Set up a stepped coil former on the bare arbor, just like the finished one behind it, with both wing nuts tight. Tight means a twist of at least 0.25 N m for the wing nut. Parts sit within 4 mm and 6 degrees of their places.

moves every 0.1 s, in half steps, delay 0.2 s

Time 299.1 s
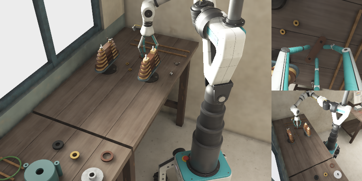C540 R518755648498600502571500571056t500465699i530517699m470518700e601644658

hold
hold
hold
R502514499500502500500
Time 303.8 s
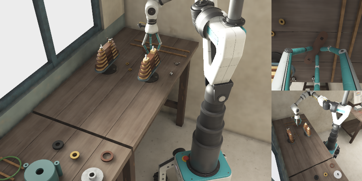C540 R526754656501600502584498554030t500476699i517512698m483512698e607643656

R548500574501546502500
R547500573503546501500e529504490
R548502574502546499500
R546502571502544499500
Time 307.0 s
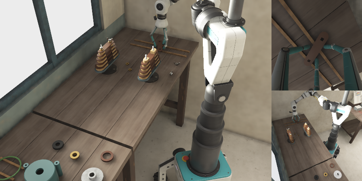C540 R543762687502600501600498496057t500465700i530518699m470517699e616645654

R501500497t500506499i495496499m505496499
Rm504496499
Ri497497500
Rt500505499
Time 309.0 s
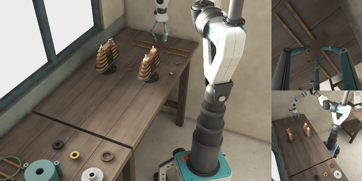C540 R543751686502600501600498496043t500471700i523514699m477514699e618640652

R482398386500514500500
R477386368500518500500e520454481
R475382359499520498500e511460486
R471384356499520498500e498466492
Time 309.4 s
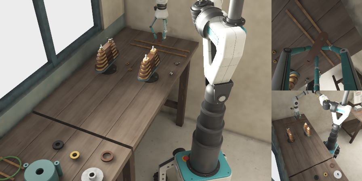C540 R541737671501600502599499489043t500471700i524514699m477514699e623635649

R470398354499520498500e487474500
R472418353499520498500e472478507
R472450353498520496500e456486519
R472478353496520497500e437494527
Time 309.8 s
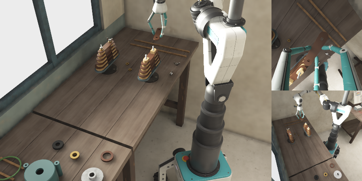C540 R536717646502600502597499476043t500471700i524514699m477514699e625628647

R472496353497520499500e420504533
R474500357499518498500e405512538
R479502368499518498500e398520537
R481504385499516498500
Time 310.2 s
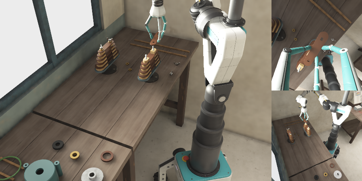C540 R532712620503600502593498465043t500471700i523514699m477514699e615626651

R489510419497512499500
R493514450
R499512476
hold
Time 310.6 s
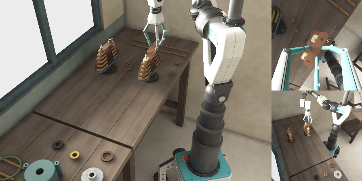C540 R529713601504600502590497457043t500471700i523514699m477514699e596630657

hold
hold
hold
R495502498
R488504499
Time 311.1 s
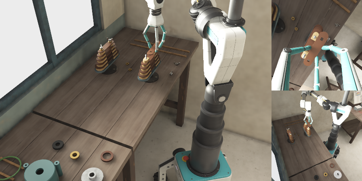C540 R529714599504600501590497456043t500471700i523514699m477514699e592631657

R475508499
R468508498
R470508497
R479506497503500501500
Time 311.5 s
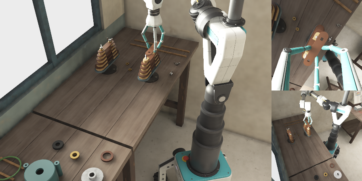C540 R526715599504600501590497456043t500471700i523514699m477514699e590632658

R490504498
R496502497
hold
hold
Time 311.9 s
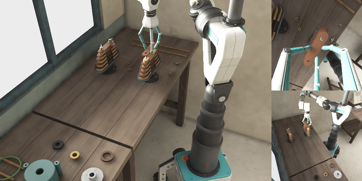C540 R523716599504600502590497456043t500471700i523514699m477514699e585634658

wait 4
R503502496
R503508496
R503514496
R501518497
R501518497
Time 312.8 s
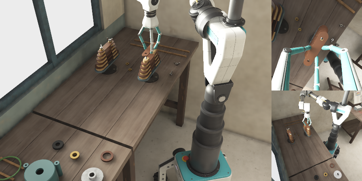C540 R522716599504600502590497456043t500471700i523514699m477514699e585634658

R501522497
R501526497
R501526497
R502520499t500504499i499497499m501497499
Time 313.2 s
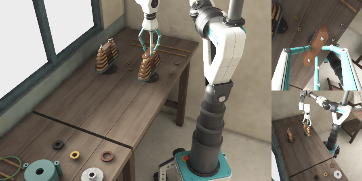C540 R522720599504600502590497456043t500471700i523514699m477514699e584634658

R501512497t500501500i500499500m500499500
Rt500499500i501500500m499500500
Rt500499500i502501500m499501500
Rt500498500i502501500m498501500
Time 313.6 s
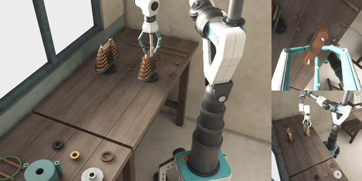C540 R522723599504600502590497456044t500470700i524514699m477514699e583635658

Rt500498500i503501500m497501500
Rt500495500i505503500m494503500
Ri505503500m494503500
Ri504502500
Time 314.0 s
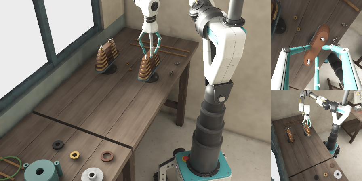C540 R522723599504600502590497456049t500467700i526516700m474516699e583635658

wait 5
R504502498
hold
hold
R503500496
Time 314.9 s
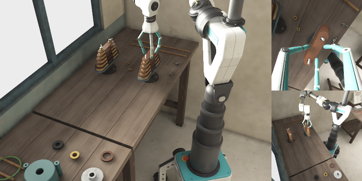C540 R522723599504600502590497456059t500464700i531518699m469518699e583635658

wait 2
R502490499
R501476502499502498500
R491452513500508500500
R474438529500516500500t500503500i498498500m502498500e520496499
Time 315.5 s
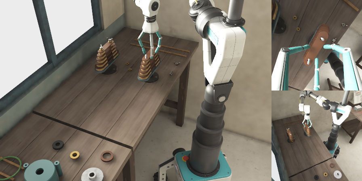C540 R523723599504600502590497456059t500464700i531518699m469518699e583634658

R449448554501528502500t500509500i493496500m507496500e511500499
R425476577501542502500t500503499i497498499m503498499e496506502
R407524597501552502500t500505499i494496499m506496499e481510503
R402566604501558502500t500504500i497498500m503498500
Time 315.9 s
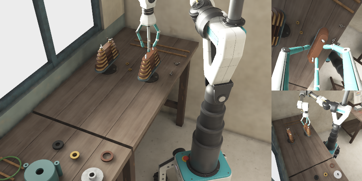C540 R518713604504600501586497448052t500468700i528516700m472516699e585634658

R400598605501558502500
R403614602502556504500t500501500i498499500m502499500
R417618585502548504500t500504499i494497499m506497499
R437616567502538504500t500501500i499500500m501500500
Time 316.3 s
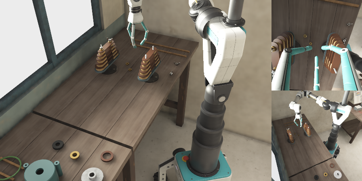C540 R501722622504600499563497423041t500474699i524513699m476513699e579637659

R462612541502524504500t500504499i496498499m503498499
R484606517t500498501i502501501m498501501
R497582504
R502554499
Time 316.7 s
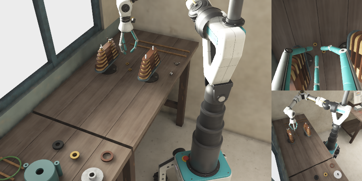C540 R488742635503600498542497409034t500476699i520512699m480512699e569644659

R504526498
hold
hold
hold
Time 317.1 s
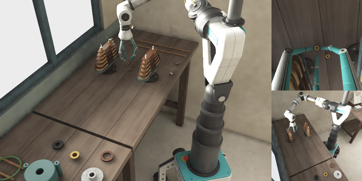C540 R487754636502600499541498409037t500474700i521512699m478512699e566647658

hold
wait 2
R501516497
R501532497
R504542498500498500500
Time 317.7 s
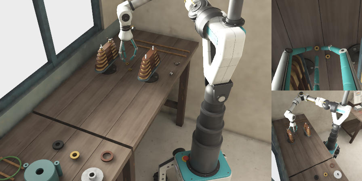C540 R487754636502600499541498409037t500474700i521512699m478512699e566647658

R503540501
R503532501
R503524501
hold
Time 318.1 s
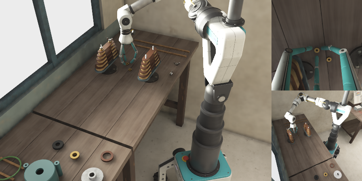C540 R487761636502600499542498409037t500474700i522512699m478512699e564649658

hold
hold
Rt500503500i498499500m502499500
Rt500509500i493496500m507496500
Rt500512500i490494500m510494500
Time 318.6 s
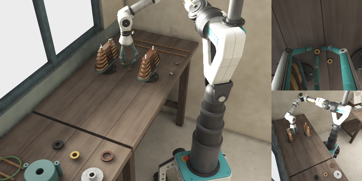C540 R487763636502600499542498409037t500475700i521513699m478512699e563649658

Rt500511500i490494500m510494500
Rt500504498i495497498m506497498
R504498496t500502498i495498498
R504490496
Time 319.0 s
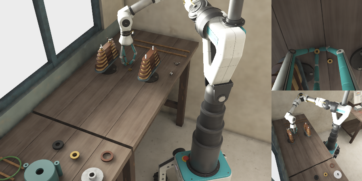C540 R487763636502600499542498409019t500485700i514508700m486508700e563649658

R503476496i496498499
R503464496
R502458499
R502456499
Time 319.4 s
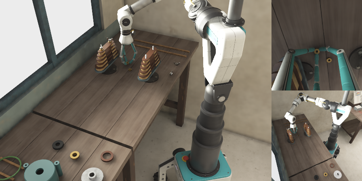C540 R487760636502600499542498409018t500485699i514508699m486508699e564649658

R502470499
R504484498
hold
hold
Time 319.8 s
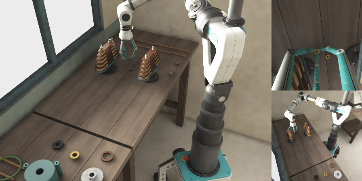C540 R488754636502600499542498409018t500485699i514508699m486508699e566646658

hold
R501492497
R503480496
R506452495
R515424490e533482504
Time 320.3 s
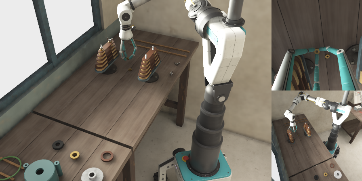C540 R487753636502600499542498409018t500485699i514508699m486508699e566646658

R535402476e548468503
R557394458e561460501
R584390436e572452498
R601388421
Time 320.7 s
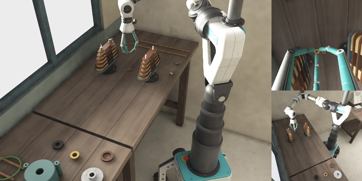C540 R491739634501600499542498409018t500485699i514508699m486508699e571642659

R614392415t500502500i495499498m504498499
R617402416
R608428420
R590456429
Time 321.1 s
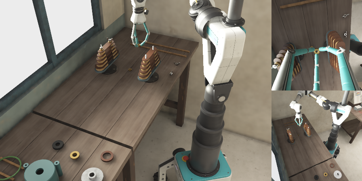C540 R509719621501600499542499409018t500485699i514508699m486508699e586633658

R562486449
R534506470499500498500
R515512486
hold
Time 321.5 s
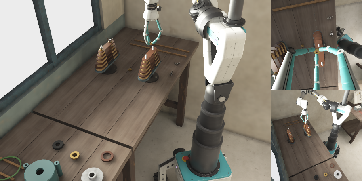C540 R524711610501600500542499409018t500485699i514508699m486508699e598627655

hold
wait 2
R505504502i496497499
R508508507
R512510512
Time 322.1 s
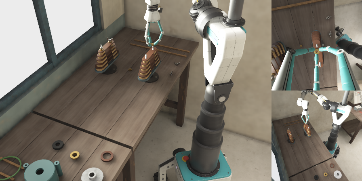C540 R525713609502600499542499409018t500485699i514508699m486508699e598626655

R513510513
hold
R505504502
R502502499
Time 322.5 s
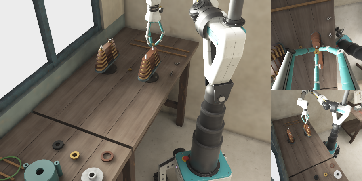C540 R527714611502600499542498409018t500485699i514508699m486508699e601625654

hold
hold
hold
hold
